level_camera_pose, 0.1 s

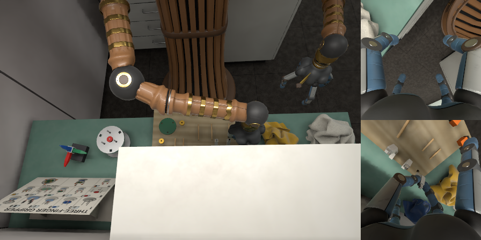R 164 999 265, 0 100 -1, 100 0 -1, 8, tips 0 -14 178, 128 0 171, 0 14 178, -115 0 177. L 457 1017 515, 0 100 0, -100 0 2, 150, tips 0 85 179, 85 0 179, 0 -84 179, -84 0 179. Base. Camera 1125, -10 94 34, 99 10 0
R541750316500600499600500499008t500500500i500500500m500500500r500500500 L614754379500600500400500502150t500500500i500500500m500500500r500500500 B500500500

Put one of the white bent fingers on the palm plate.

R538741317500600499600500493000t500512492m500482489
